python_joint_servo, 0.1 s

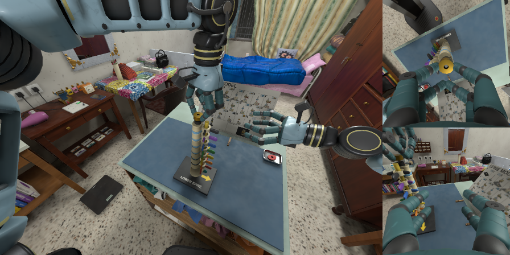R joints 56 89 -56 128 137 -24 40, 476 -162 300, 52 81 -27, 84 -54 0, 62, tips 19 -39 131, 19 39 131, -19 39 131, -19 -39 131. L joints 140 9 -116 78 -39 89 101, 441 6 362, 0 0 -100, 71 70 0, 19, tips 19 17 130, 19 -18 130, -19 -5 126, -19 4 126. Torso joints 707. Base. Camera 137 7 582, 73 8 -68, 11 -99 0
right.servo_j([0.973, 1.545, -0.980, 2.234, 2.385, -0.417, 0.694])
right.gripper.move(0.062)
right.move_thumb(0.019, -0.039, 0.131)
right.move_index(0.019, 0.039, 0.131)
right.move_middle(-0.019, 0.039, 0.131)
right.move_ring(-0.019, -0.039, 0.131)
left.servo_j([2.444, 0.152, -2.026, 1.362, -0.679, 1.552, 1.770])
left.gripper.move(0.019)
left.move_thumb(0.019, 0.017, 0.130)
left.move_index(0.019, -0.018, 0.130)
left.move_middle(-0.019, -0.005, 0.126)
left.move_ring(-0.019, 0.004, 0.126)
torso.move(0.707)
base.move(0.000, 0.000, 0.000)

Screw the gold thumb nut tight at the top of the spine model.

right.servo_j([0.973, 1.544, -0.981, 2.235, 2.382, -0.416, 0.695])
right.move_ring(-0.019, -0.038, 0.131)
left.servo_j([2.382, 0.191, -1.908, 1.402, -0.764, 1.588, 1.185])
left.gripper.move(0.004)
left.move_thumb(0.019, -0.012, 0.115)
left.move_index(0.019, 0.024, 0.101)
left.move_middle(-0.019, 0.022, 0.105)
left.move_ring(-0.019, -0.023, 0.105)
